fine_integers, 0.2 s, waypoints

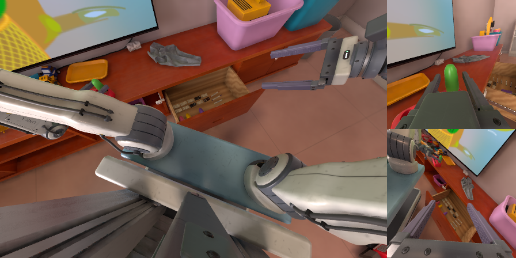R 539 -80 556, 13 82 -56, 96 4 28, 80. L 432 546 355, 99 -10 -10, -10 -99 0, 55. Camera 212 20 818, 34 13 -93, 35 -94 0
53858,-7994,55597,-15422,-18545,-11072,8000,43207,54573,35519,22731,-1227,20645,5486

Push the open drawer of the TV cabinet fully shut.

53860,-7997,55612,-15420,-18547,-11077,8000,41572,54658,36356,23170,-1229,20150,5486
